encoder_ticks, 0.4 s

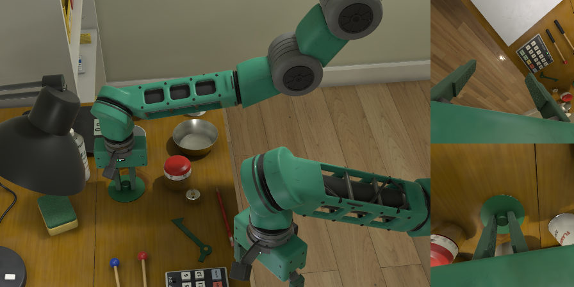R joints 36 14 8 61 150 99 60, 402 -533 5, 0 0 -100, 80 -60 0, 22. L joints -27 31 -8 95 108 161 135, 476 -3 253, 0 0 -100, 0 -100 0, 104. Torso joints 466. Base. Camera 969 463 1205, -47 -56 -69, -76 65 -1
2463,2204,2140,2737,3749,3177,2730,22,1744,2404,1952,3124,3281,3881,3585,104,466,0,0,2048

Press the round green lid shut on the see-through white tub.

2463,2197,2146,2747,3744,3188,2725,11,1744,2404,1952,3124,3281,3881,3585,104,466,0,0,2048
